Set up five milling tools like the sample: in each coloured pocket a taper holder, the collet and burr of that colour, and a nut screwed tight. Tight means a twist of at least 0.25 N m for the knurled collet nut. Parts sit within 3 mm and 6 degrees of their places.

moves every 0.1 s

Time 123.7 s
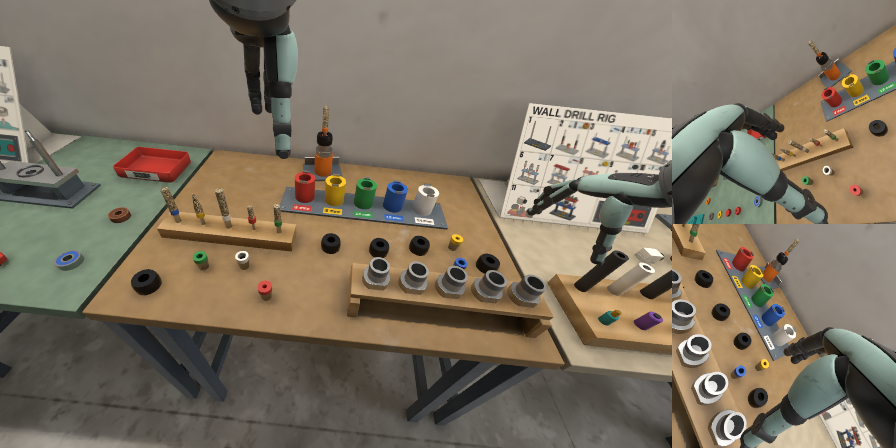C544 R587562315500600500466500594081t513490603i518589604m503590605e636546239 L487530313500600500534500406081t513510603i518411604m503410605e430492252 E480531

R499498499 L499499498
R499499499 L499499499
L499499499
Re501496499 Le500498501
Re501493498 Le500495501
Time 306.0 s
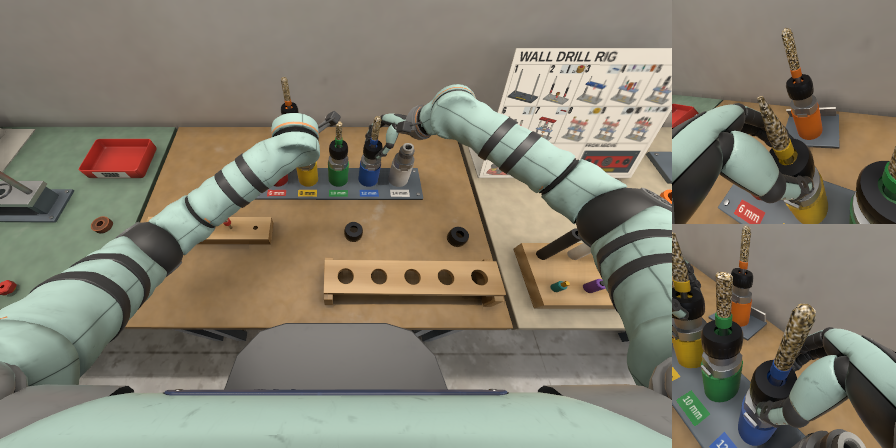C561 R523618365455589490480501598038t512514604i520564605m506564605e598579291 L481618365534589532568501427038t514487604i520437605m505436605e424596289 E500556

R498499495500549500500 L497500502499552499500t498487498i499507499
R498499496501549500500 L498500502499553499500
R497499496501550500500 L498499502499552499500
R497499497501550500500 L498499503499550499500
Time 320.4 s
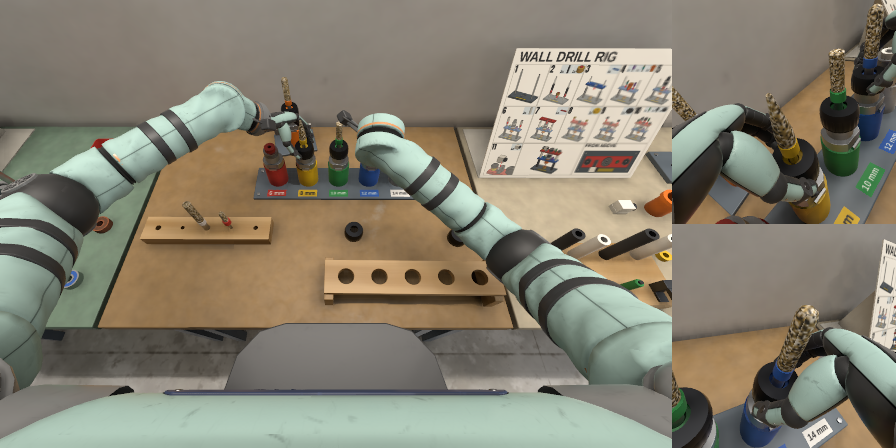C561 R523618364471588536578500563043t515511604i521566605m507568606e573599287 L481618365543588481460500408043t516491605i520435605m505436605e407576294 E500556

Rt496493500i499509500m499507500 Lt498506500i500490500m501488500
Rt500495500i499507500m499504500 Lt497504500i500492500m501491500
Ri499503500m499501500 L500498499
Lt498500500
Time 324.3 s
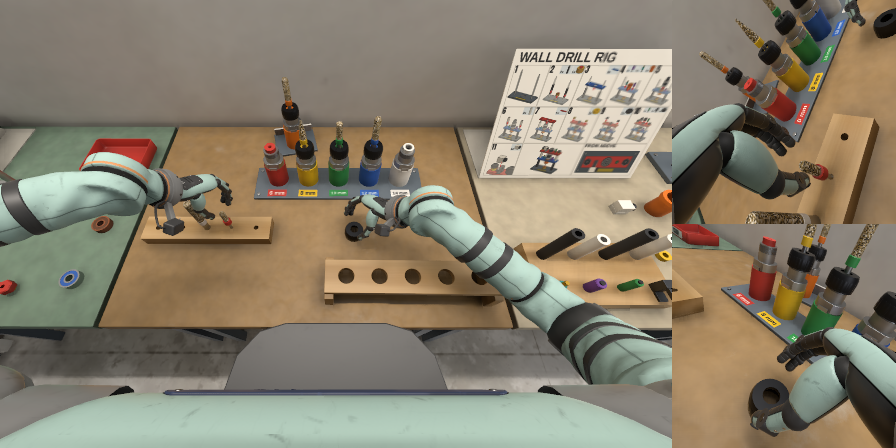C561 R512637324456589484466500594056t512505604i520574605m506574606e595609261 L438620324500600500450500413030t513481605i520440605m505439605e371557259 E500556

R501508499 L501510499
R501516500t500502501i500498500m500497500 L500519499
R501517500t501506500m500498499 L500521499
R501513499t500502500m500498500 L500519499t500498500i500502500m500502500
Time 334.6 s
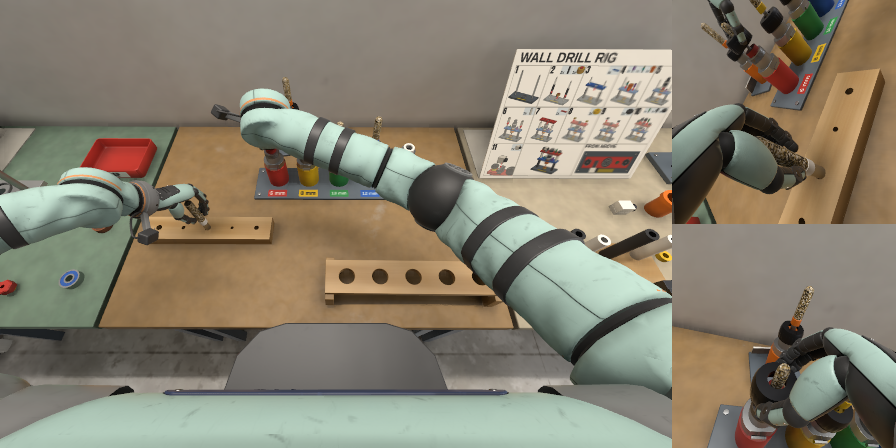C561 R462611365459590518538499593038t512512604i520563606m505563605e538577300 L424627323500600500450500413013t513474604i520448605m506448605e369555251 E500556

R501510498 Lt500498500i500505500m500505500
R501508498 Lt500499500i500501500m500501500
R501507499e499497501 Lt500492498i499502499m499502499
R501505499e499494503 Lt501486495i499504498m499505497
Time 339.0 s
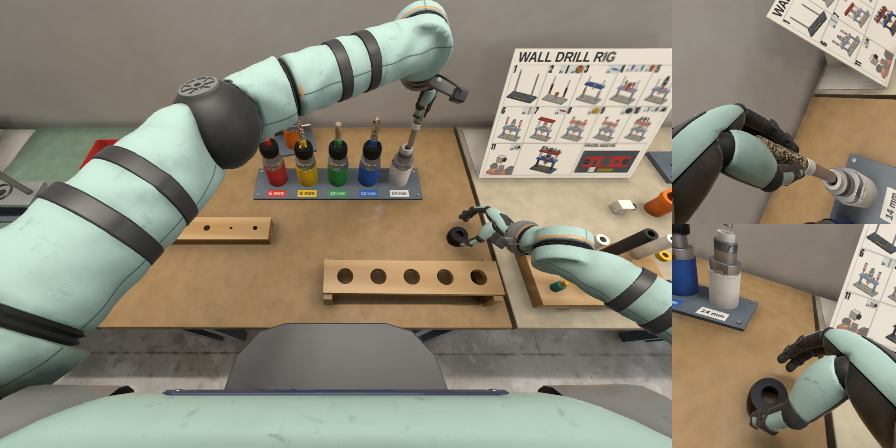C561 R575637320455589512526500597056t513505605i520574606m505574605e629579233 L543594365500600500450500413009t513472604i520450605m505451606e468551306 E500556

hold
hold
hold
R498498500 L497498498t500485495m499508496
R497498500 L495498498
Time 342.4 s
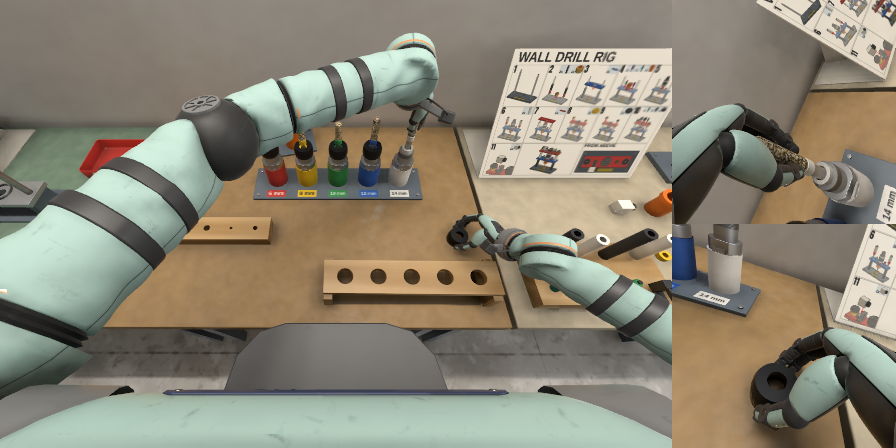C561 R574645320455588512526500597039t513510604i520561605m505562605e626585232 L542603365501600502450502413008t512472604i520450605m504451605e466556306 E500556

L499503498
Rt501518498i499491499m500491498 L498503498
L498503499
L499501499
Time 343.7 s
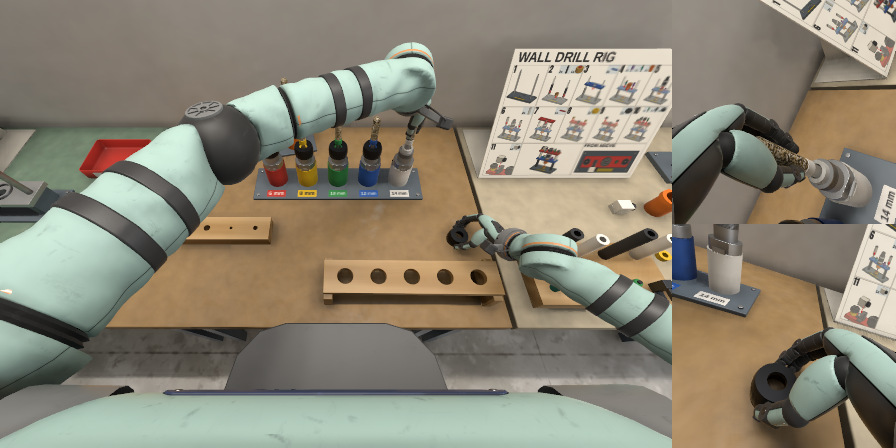C561 R574645321455588512526500597038t513511605i520561606m506561605e627585233 L542605365502600502452503412012t512474605i520449606m504450606e466558306 E500556

R499480500 L499496498t500502500i500497500m500497500
R497465503500497501500e512473512 L499490498500501500500t500508500i500493500m500491500
R493451509500493501500e516460522 L498483498500502500500t501508500i500492500m500491500
R484443521500486500500 L497471499m501493500
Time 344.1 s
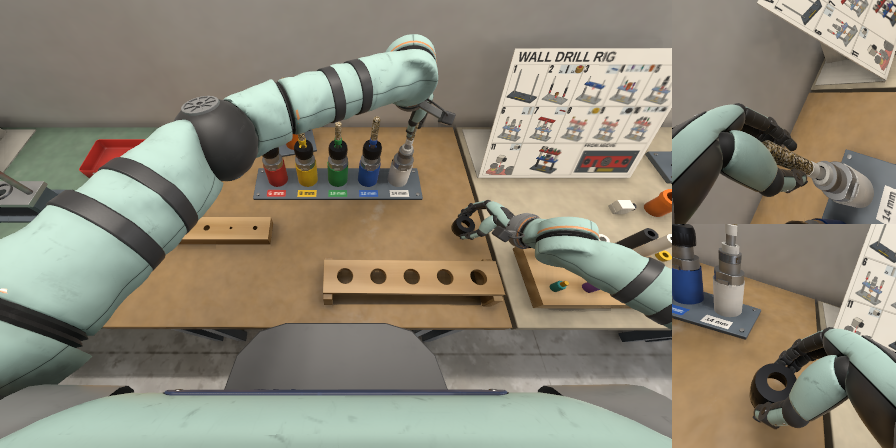C561 R573631323454588510521500598038t513511605i520561606m506561605e631574237 L542601365502600502450503413025t512480605i520443606m504442606e465556306 E500556

R476441533500479500500 L494461499500499499500
R471440544500473500500e494467558 L485464499500495497500e484482507
R466439551500468500500e483486563 L473474499500491496500
R462439553500465500500e470500569 L459486499499486493500t500506500i500494500m500494500
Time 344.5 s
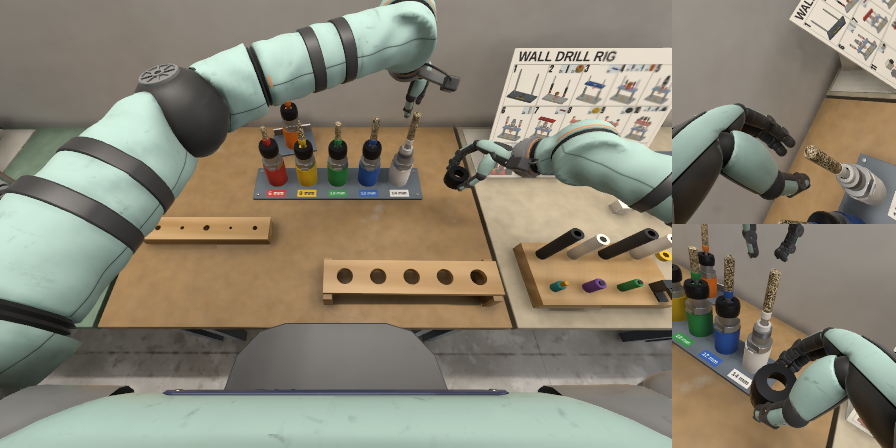C561 R561606340454589491482501598038t513511605i520561606m506561605e629561262 L536587365505600503457505410030t513482605i520439606m505439606e456549309 E500556

R461444552501465501500 L447495499499482491500t500511500i500489500m500488500
R463458547501468501500 L440498498499480490500t500512500i500488500m500488500
R468474540501472501500 L438500498499479490500
R477486528501481500500 L438500498498479490500
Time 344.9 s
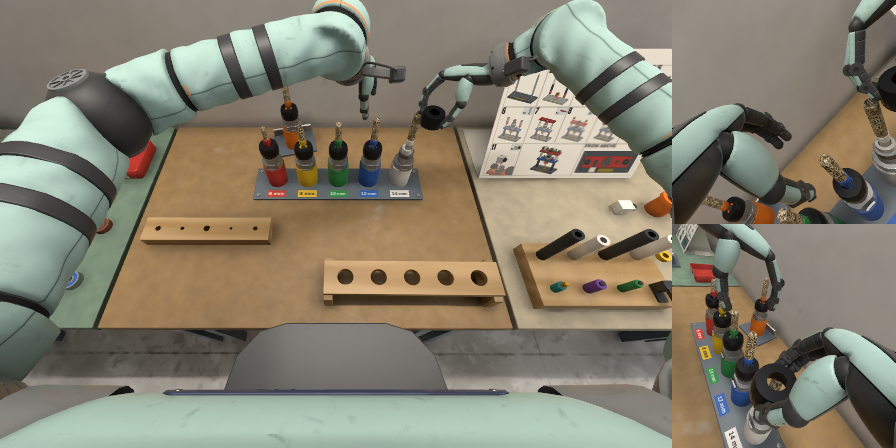C561 R547589361463588470437500578038t513511605i520561606m506561605e608561290 L512586364519598506486509401053t512493605i520428606m505427606e432552309 E500556

R486495515501489500500 L439500498498479490500
R494498505501495500500 L440499497499479490500
L439500497499479490500
L439506498499479490500e456504479
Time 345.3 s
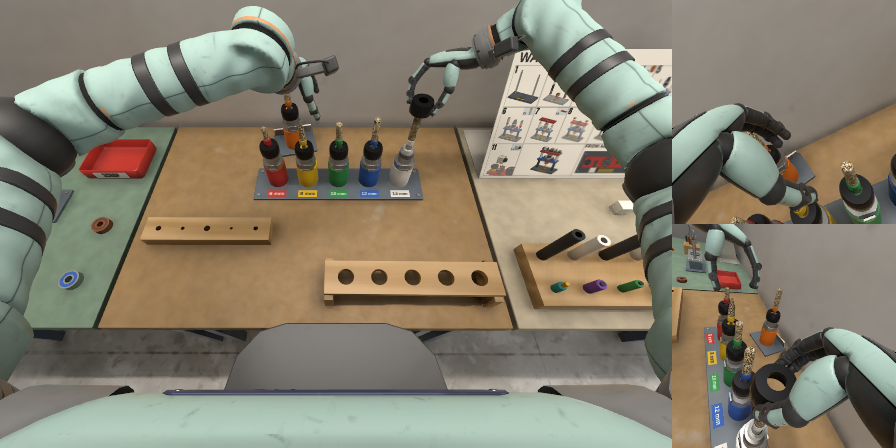C561 R543588365467588467429500570038t513511605i520561606m506561605e601561297 L486586364532594513519507402056t512495605i520426606m505427606e409555302 E500556

L441514499499479490500
L448525499498482491500
R500498500 L458534499499485493500
L473538499500490496500
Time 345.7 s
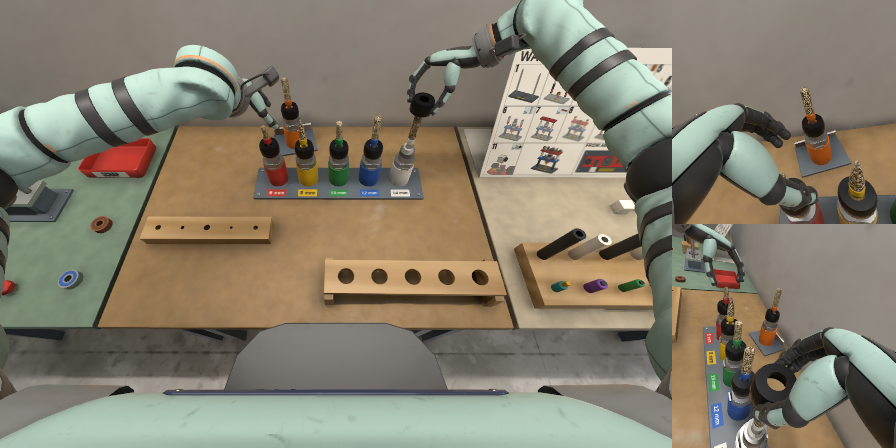C561 R543587365467588467429500571038t513511605i520561606m506561605e601560297 L464596364540589522546501411056t512495605i520426606m505426606e395560292 E500556

L486536498500495498500
L495526498
L499515498
L500506499
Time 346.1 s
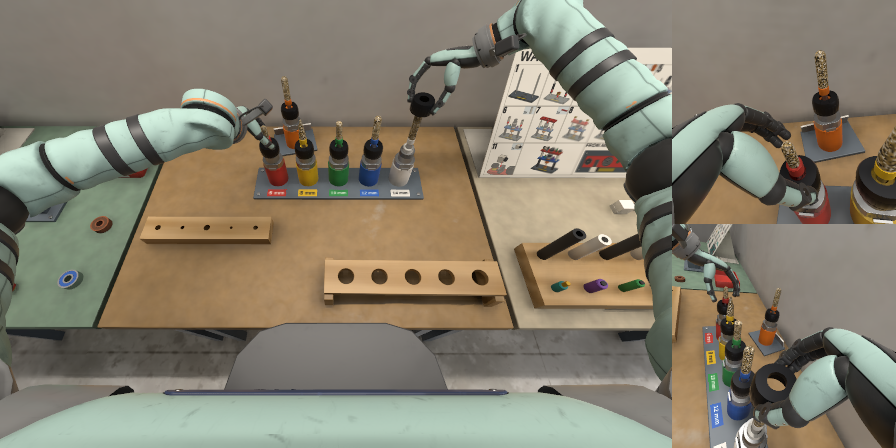C561 R543587365467588467429500571038t513511605i520561606m506561605e601560297 L460609364541588523550500413056t512495605i520426606m505426606e394566289 E500556

L499501499
hold
hold
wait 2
R500498498 L501498499
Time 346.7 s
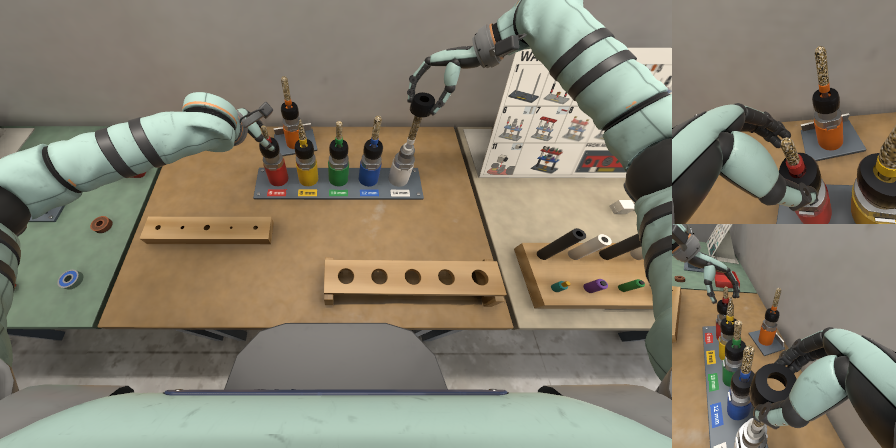C561 R543587365467588467429500571038t513511605i520561606m506561605e601560297 L460609364541588524550500413056t512495605i520426606m505426606e394567289 E500556

L502498499
R501498498 L501498499
hold
hold
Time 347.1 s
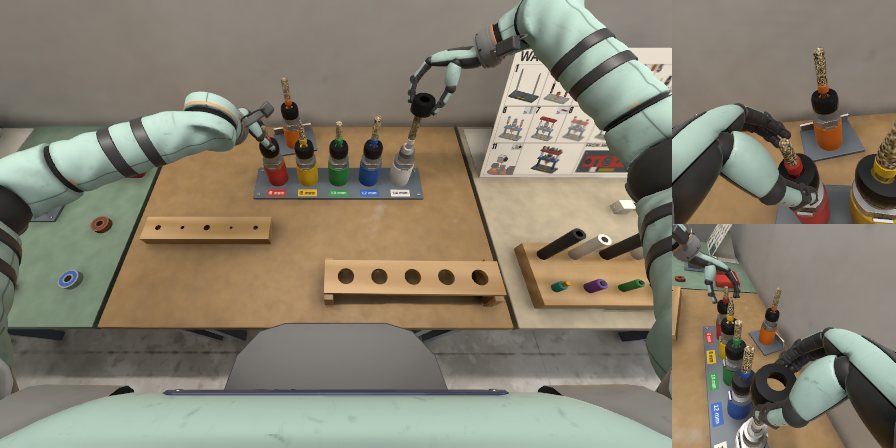C561 R544587365467588467429500571038t513511605i520561606m506561605e601560296 L460609364541588524550500413056t512495605i520426606m505426606e394567289 E500556

Rt502518497
R499499499 L500503499
R498500499501500498500 L500511499
R498502499 L500515499i500499500m500501500
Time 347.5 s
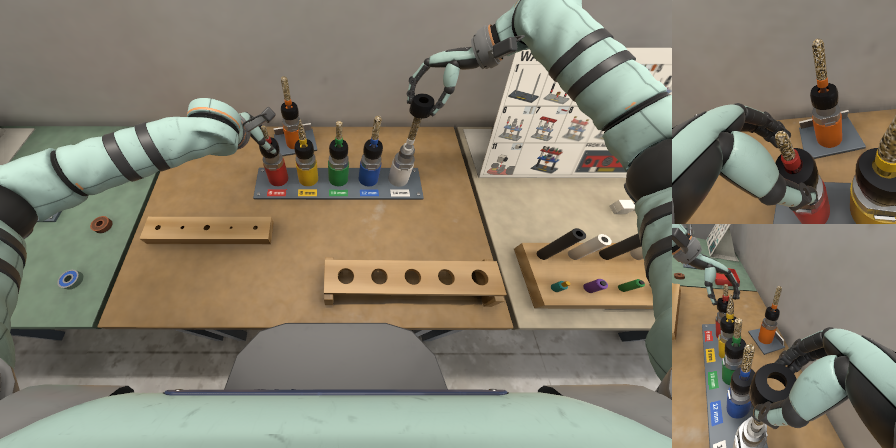C561 R543588365468589468429500571038t513511605i520561606m506561605e601560297 L460613364541588523550500413056t512495605i520426606m505426606e394568289 E500556

R499504499 L499513499t500495500i500501500m500503499
R500507498501500500500 L499508499t500499500m500502500e503502501
R500509498 L500502499t500496500i500503500m500505500
R500511499 Lt500496500i500503500m500505500
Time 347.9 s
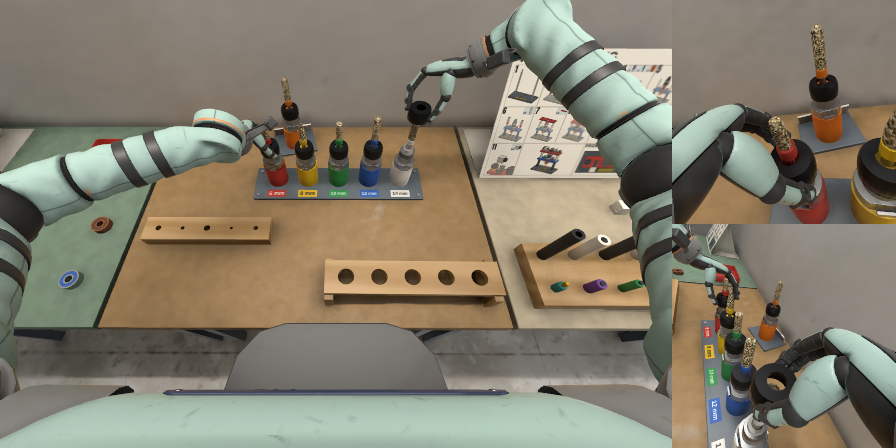C561 R543593365468589468429500571038t513511605i520561606m506561605e601563296 L460617364541588524550500413050t513492605i520428606m505430605e395570288 E500556

R500514499 Li500503500m500505500
R500514499 Lt500496500i500504500m500505500
R500514499 Lt500496500m500505500
R500514498 Lt500501500i500504500m500505500
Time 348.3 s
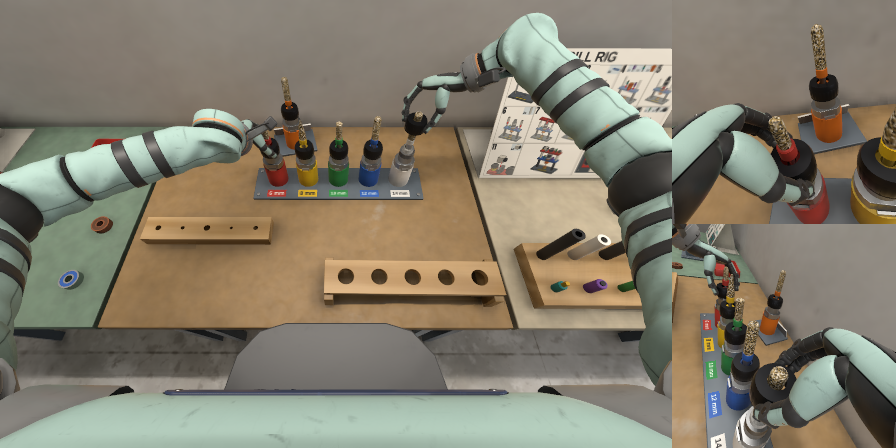C561 R543599365468589468429500571038t513511605i520561606m506561605e600566296 L460617364541588524550500413044t513489605i520432606m505435605e395570288 E500556

R500514498 Li500505500m500501500
R499513499 Li500505500
R499512499 Li500506500m500499500
R500511498 Li500506500
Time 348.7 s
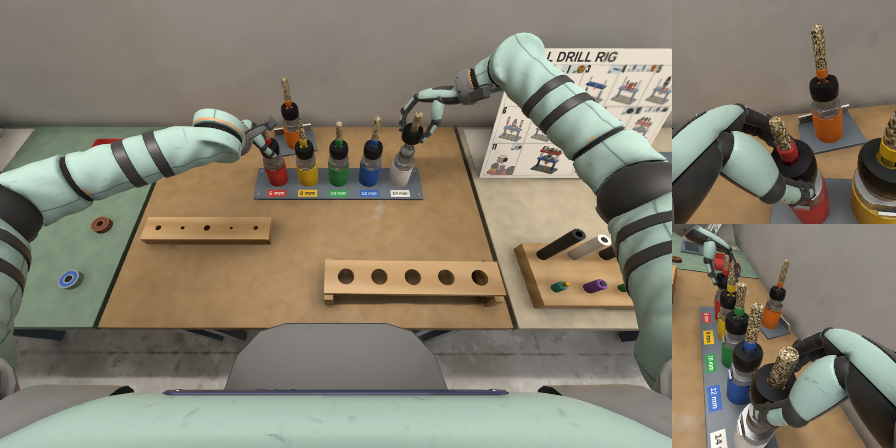C561 R543607365468589468429500571038t513511605i520561606m506561605e599570295 L460617364541588524550500413042t512491605i520437606m505435606e395570288 E500556

R500510498 Lt500497499i500502499m500502499
R500509498 Lt501491499i500505499m500506499
R500510498 Lt501485498i499508498m500508498
R500510499 Lt501484498i499509498m500508498
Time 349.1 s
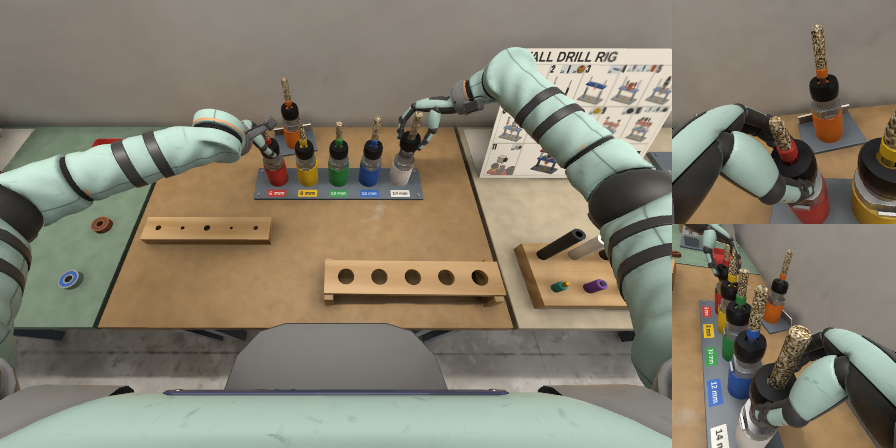C561 R543612365468589468429500571038t513511605i520561606m506561605e598572294 L460617364541588524550500413039t513489604i520438605m505437605e395570288 E500556

R500509499 Lt501490499i499506499m500505499
R500507498
R500506498
R500505499
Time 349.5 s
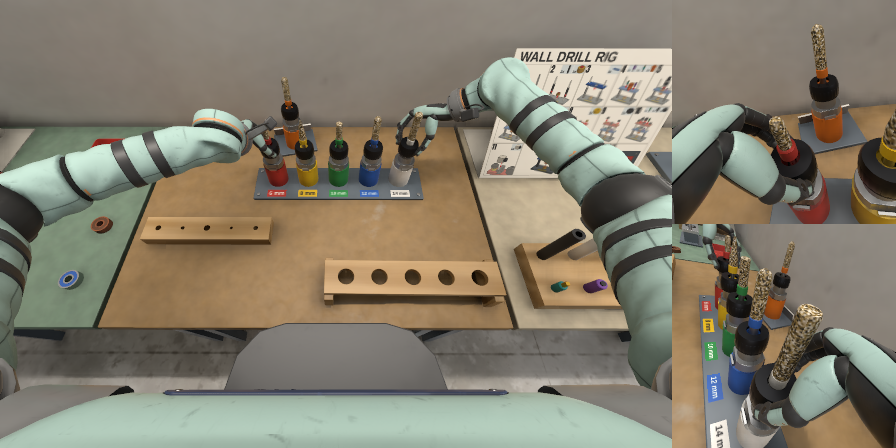C561 R543616365468589468429500571038t513511605i520561606m506561605e597575294 L460617364541588524550500413039t513489604i520438605m505437605e395570288 E500556

R500503499
hold
hold
R502499497499511500500 L500498499500506500500
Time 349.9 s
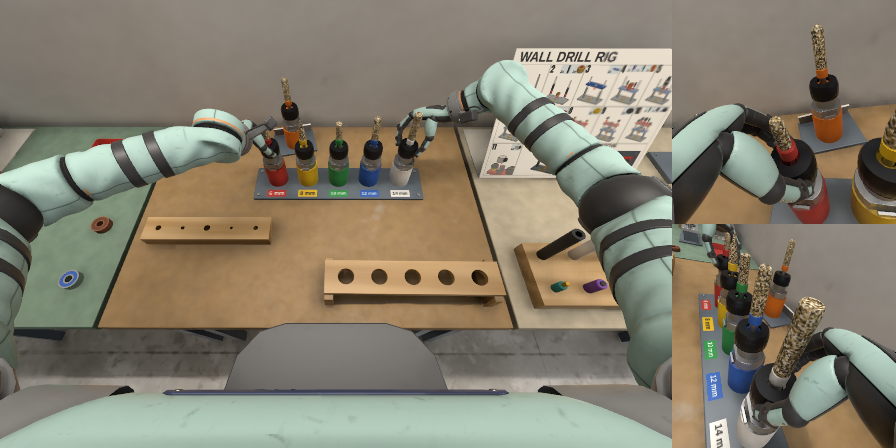C561 R543617365467589469431500572038t513510605i520561606m506561605e596575294 L460617364541588523548500413039t513489604i520438605m505437605e395570288 E500556

R503499496498524501500t501516498i499492498m499492498 L500499500500514500500
R504499496499535501500 L500499500500522500500t500491500
R504500495500544500500t502515498i499492498 L500499500499528500500t500490499
R501500493500546500500e520500481 L500499500499530500500t500489499i500507499m500506499
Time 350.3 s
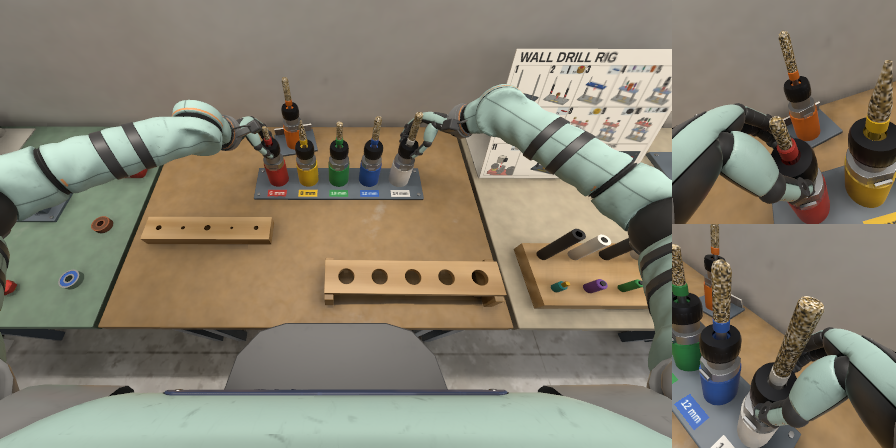C561 R544617365456589487473501596038t513511605i520562606m505562605e609574286 L461617365546589509520500402039t513489605i520438605m505437605e392565287 E500556

R500500493500545501500t501514498e504517486 L500499501500529500500t499488498i499508498m500507498
R499500494501547501500 L500499501500529500500
R498500494501551500500 L499498501500531500500m500506498
R498499494501553500500 L499498502500532500500i499507499
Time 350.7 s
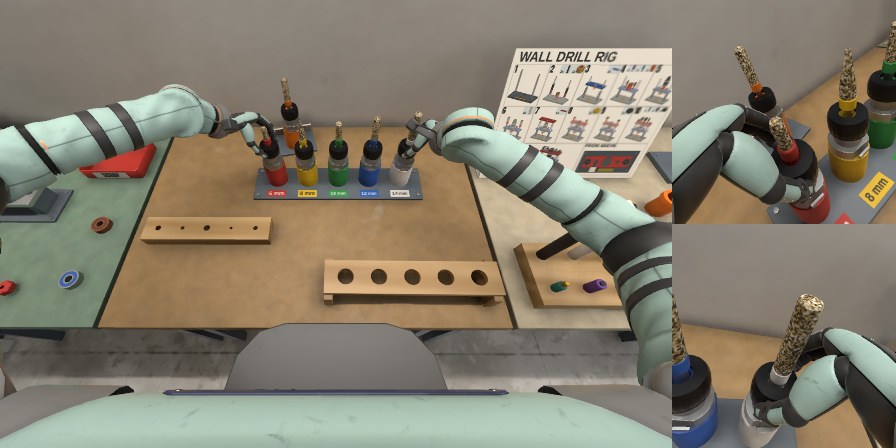C561 R544617364460588524552501585038t514512605i521563606m505563606e606584282 L460617365543589485469499405039t514489604i520438605m506438605e392560290 E500556

R497499495501553500500 L500498502500533499500
R496498496501547499500 L501498500500530499500
R496498497500536499500e438532503 L501498499500523499500
R497499497500523500500t501507499i499496499m500495499e451525497 L500498499500514499500t499493500i500503500m500502500
